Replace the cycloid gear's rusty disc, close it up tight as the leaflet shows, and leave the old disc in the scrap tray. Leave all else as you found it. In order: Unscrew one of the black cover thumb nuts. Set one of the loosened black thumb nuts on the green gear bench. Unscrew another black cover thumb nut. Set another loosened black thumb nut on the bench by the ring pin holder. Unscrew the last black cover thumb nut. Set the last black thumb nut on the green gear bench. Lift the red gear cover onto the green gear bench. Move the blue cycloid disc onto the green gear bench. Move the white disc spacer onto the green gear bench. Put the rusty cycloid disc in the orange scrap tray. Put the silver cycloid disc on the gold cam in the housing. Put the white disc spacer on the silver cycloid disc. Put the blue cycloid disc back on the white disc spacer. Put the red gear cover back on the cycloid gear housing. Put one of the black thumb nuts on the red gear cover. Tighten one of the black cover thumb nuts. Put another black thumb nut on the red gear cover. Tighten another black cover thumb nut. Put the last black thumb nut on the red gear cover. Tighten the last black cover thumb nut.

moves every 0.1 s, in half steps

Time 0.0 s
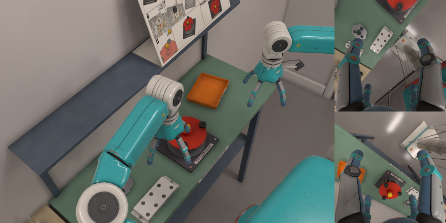C551 R568703433500600501428500431126t500427623i572500623m500572623r428500623e640663428 L492696379501600500572500569126t500573623i573500623m500427623r427500623e460655316

R501498499 L501498499
B500500504
B500500514
B500500529
R500496497 B500501543
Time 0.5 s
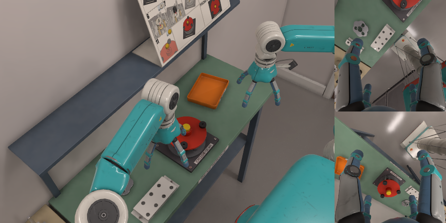C551 R562703433500600500432500427126t500427623i572500623m500572623r428500623e635663432 L488696375500600500568500573126t500573623i573500623m500427623r427500623e460655312

L498496496 B500502553
R497498500 B500503562
R497498500 B500505569
B500507571
B500510570
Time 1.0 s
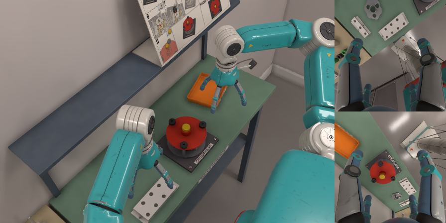C551 R532703430500600500451500413126t500427623i572500623m500572623r428500623e605663446 L475696356501600500548500588126t500573623i573500623m500427623r427500623e463655289

R501498499 B500512569
B500515562
B501517553
B501519544
B502521531
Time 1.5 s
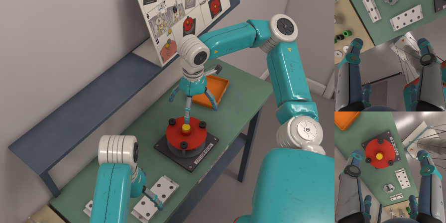C551 R509703423500600500469500405126t500427623i572500623m500572623r428500623e576663453 L469696339501600500530500595126t500573623i573500623m500427623r427500623e471655269

B503522522
R503498500
L501498501
R507496501
hold
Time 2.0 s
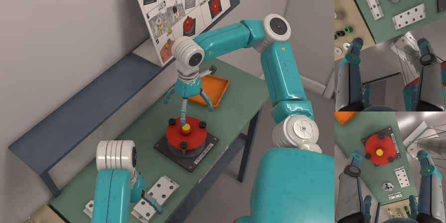C551 R507703422500600500472500404126t500427623i572500623m500572623r428500623e570663454 L468696336501600500527500596126t500573623i573500623m500427623r427500623e473655266

hold
hold
hold
hold
hold
hold
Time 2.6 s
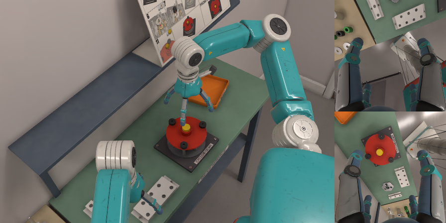C551 R507703422500600500472500404126t500427623i572500623m500572623r428500623e571663454 L468696336501600500527500596126t500573623i573500623m500427623r427500623e473655266

R503494503t500507500i493500500m500493500r507500500 B500500500
R504492504t500512500i488500500m500488500r512500500
R513496506500502500500t500511500i489500500m500489500r511500500
R514504515500504500500t500509499i490500499m500490499r510500499
R516516522500506500500t500506500i490500500m500490500r510500500 L499500504
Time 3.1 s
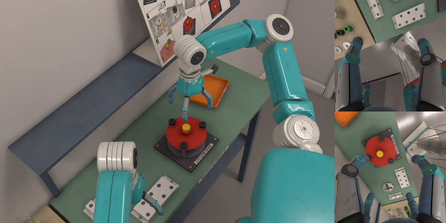C551 R508703423500600500471500404106t500440623i560500624m500560624r440500624e573664454 L468696336501600500527500596126t500573623i573500623m500427623r427500623e473655265

R518520522500506500500t500505500i489500500m500489500r511500500
R523524523500508500500t500505500i488500500m500488500r512500500
R521528524500508500500t500506500i489500500m500489500r511500500
R519532524500508500500t500508500i489500500m500489500r511500500 L500496497
R517534523500508500500t500508500i488500500m500488500r512500500
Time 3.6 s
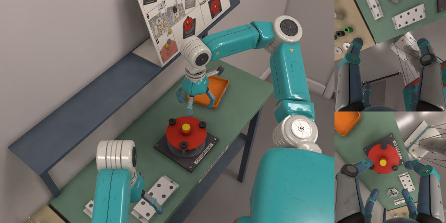C551 R513711430500600500464500407081t500449623i544500623m500544623r456500623e581666455 L468696337501600500527500596126t500573623i573500623m500427623r427500623e473655266

R518534522500510500500t500509500i488500500m500488500r512500500
R520534520500510500500t500508500i488500500m500488500r512500500
R518534522500510500500t500511500i494500500m500494500r506500500
R516536522500510500500t500512500i494500500m500494500r506500500
R515538519500510500500t500512500i496500500m500496500r504500500
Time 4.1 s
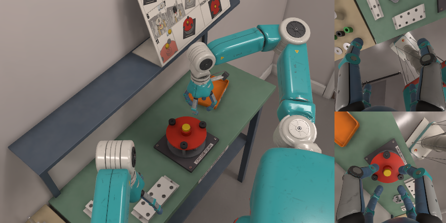C551 R517720436500600500456500410055t500462623i531500623m500531623r469500623e588669456 L468696337501600500527500596126t500573623i573500623m500427623r427500623e473655266

R517538517500508500500t500505499i491500498m500491498r509500498
R515538516500508500500t500518492i471500486m500471486r529500486
R512540513500508500500t500506499i493500498m500493498r507500498
R508538509500508500500t500517494i480500490m500480490r520500490
R506532505501506501500t500494504i515500506m500515506r485500506
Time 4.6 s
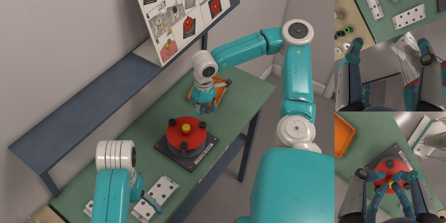C551 R521733441500600499448500414018t500480620i512500618m500512618r488500618e591670455 L468696337501600500527500596126t500573623i573500623m500427623r427500623e473655266

R504526504501504501500
R504522501500504500500
R501514501
R501508501500502500500
R501504499
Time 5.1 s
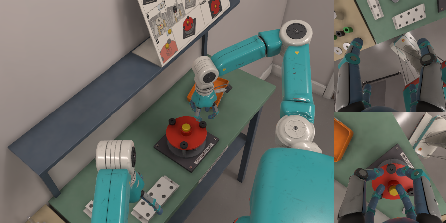C551 R521739441500600500446500416038t500474623i526500623m500526623r474500623e591671456 L468696337501600500527500596126t500573623i573500623m500427623r427500623e473655266

R501500499
hold
hold
hold
hold
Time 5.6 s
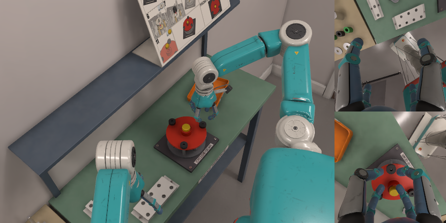C551 R521739441500600500446500416039t500474623i526500623m500526623r474500623e591671456 L468696337501600500527500596126t500573623i573500623m500427623r427500623e473655266

R503496500
R503494500
hold
R501496499
hold
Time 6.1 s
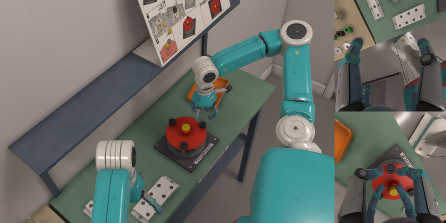C551 R521739441500600500446500416039t500474623i526500623m500526623r474500623e591671456 L468696337501600500527500596126t500573623i573500623m500427623r427500623e473655266

hold
R500508497
R498518496
R500522497
R501524499
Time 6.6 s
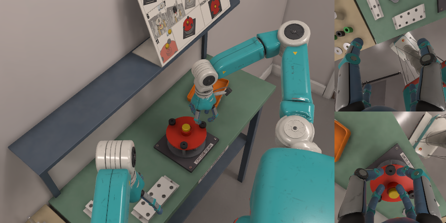C551 R521742441500600500446500416039t500474623i526500623m500526623r474500623e590672456 L468696337501600500527500596126t500573623i573500623m500427623r427500623e473655266

R503530497
R501534499
R501536499
R501534499
R501520499
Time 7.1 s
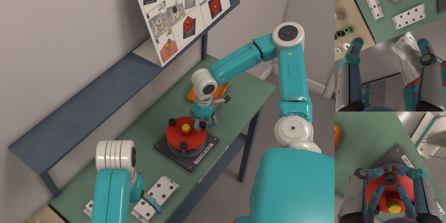C551 R521752440500600500446500416039t500474623i526500623m500526623r474500623e587674457 L468696337501600500527500596126t500573623i573500623m500427623r427500623e473655266

hold
R501498501
hold
hold
hold
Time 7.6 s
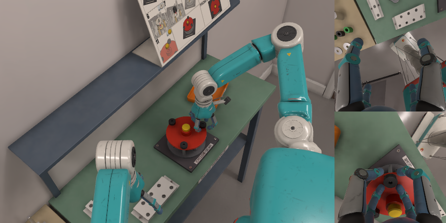C551 R521753441500600500446500416039t500474623i526500623m500526623r474500623e587674457 L468696337501600500527500596126t500573623i573500623m500427623r427500623e473655266

Rt500505500i496500500m500496500r504500500
hold
Rt500505500i496500500m500496500r504500500
Rt500505500i496500500m500496500r504500500
Rt500505500i496500500m500496500r504500500
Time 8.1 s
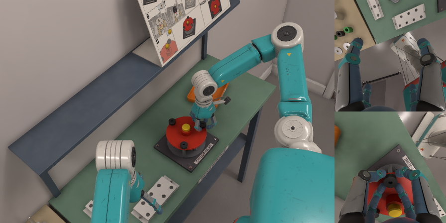C551 R521753441500600500446500416027t500480623i521500623m500521623r479500623e587674457 L468696337501600500527500596126t500573623i573500623m500427623r427500623e473655266

Rt500505500i496500500m500496500r504500500
Rt500501500i496500500m500496500r504500500
Ri496500500m500501500r499500500
Rt500508496i491500496m500491496r509500496
Rt500521489i475500485m500474485r526500485
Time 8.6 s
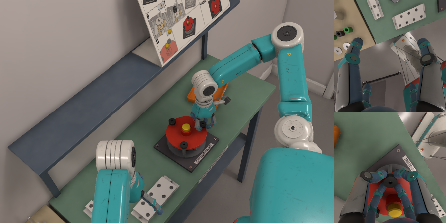C551 R521753441500600500446500416024t500482623i518500623m500520623r480500623e587674457 L468696337501600500527500596126t500573623i573500623m500427623r427500623e473655266

Rt500525484i469500478m500468478r532500478
Rt500523485r531500479
Rt500524484i468500477m500467477r532500477
Rt500524484m500467476
R501496499500498500500t500525484i467500476m500466476r533500476
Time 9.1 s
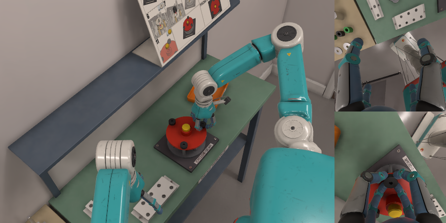C551 R521753441500600500446500416020t500484622i517500622m500518622r483500622e587674457 L468696337501600500527500596126t500573623i573500623m500427623r427500623e473655266

R501496499500496500500t500525483i467500475m500465475r534500475
R501496499500492500500t500526482i466500474m500465473r534500474
R501496499500484500500i466500473m500464473r535500473
R501496499500460500500t500527481i465500472m500464472
R501496499500426500500r536500472
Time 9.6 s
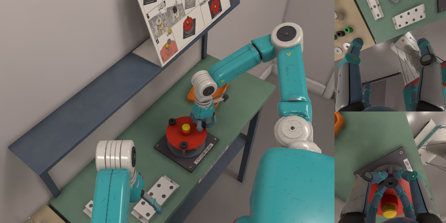C551 R521753441500600500468500405020t500484622i517500622m500518622r483500622e587674457 L468696337501600500527500596126t500573623i573500623m500427623r427500623e473655266

R501496499499402501500t500528480i464500471m500463470r536500471
R501496499499394501500i464500470r537500470
R501496499500392500500t500529478i462500468m500461467r538500468
R501496499500392500500e496494499
R503496497500392500500
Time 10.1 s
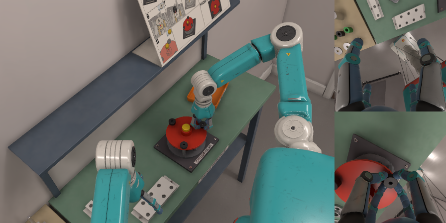C551 R521753441500600500563500422020t500484622i517500622m500518622r483500622e587674457 L468696337501600500527500596126t500573623i573500623m500427623r427500623e473655266

R504496498499394501500
R504496498499394501500
R504496498500394500500
R504496498500392500500
R503496500500392500500
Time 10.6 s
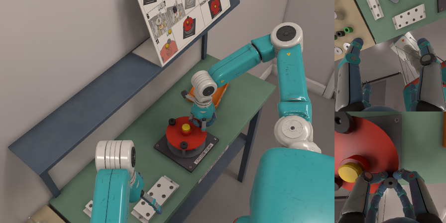C551 R520753440500600500600500502020t500484622i517500622m500518622r483500622e587674457 L468696337501600500527500596126t500573623i573500623m500427623r427500623e473655266

R504496501500392500500
R504496501500394500500
R504496501500394500500
R504496501500392500500
R504496501500392500500
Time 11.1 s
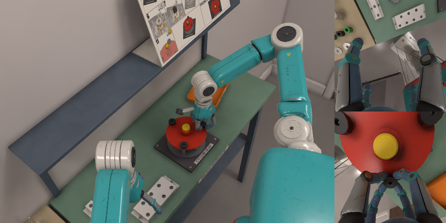C551 R521753440500600500541500591020t500484622i517500622m500518622r483500622e587675457 L468696337501600500527500596126t500573623i573500623m500427623r427500623e473655266

R503496503500394500500e499494499
R503496503500394500500
R503496503500392500500
R503496503500392500500
R501496501500392500500
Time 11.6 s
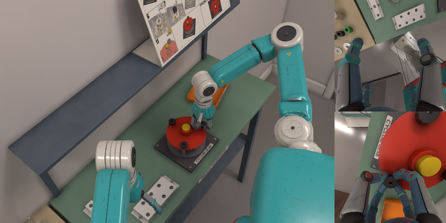C551 R521753440500600500444500583020t500484622i517500622m500518622r483500622e587674457 L468696337501600500527500596126t500573623i573500623m500427623r427500623e473655266

R501496501500392500500
R500496503499394501500
R500496503499394501500
R500496500500392500500
R500496500500416500500
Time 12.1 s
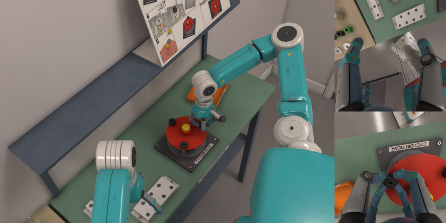C551 R521753440500600500400500498020t500484622i517500622m500518622r483500622e587674457 L468696337501600500527500596126t500573623i573500623m500427623r427500623e473655266

R500496500500460500500
hold
hold
R500496500500502500500t500523486i469500478m500468478r531500478
R500496500500506500500t500508496i488500494m500487494r512500494
